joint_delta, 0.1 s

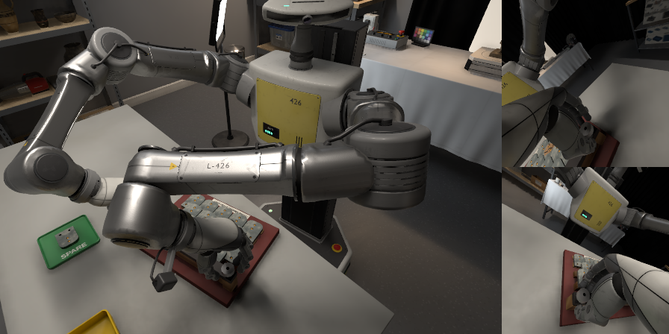R joints 112 37 -125 64 -15 92 47, 606 -82 82, -1 -1 -100, -92 40 0, 32, tips 15 27 134, 26 75 135, 7 74 136, -11 44 71. L joints 104 45 -90 88 134 -112 -139, 579 170 83, -1 1 -100, 92 -40 -1, 32, tips 15 -27 134, 26 -75 135, 7 -74 135, -11 -43 71. Torso joints 556. Base. Camera 771 408 589, -58 -50 -64, -63 78 -4

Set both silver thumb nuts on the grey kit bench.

R500500500500500500499494t500505500i500497500m500496500r500500500 L500500500500499500501495t501495500i500502500m500503500r500500500 B500500500
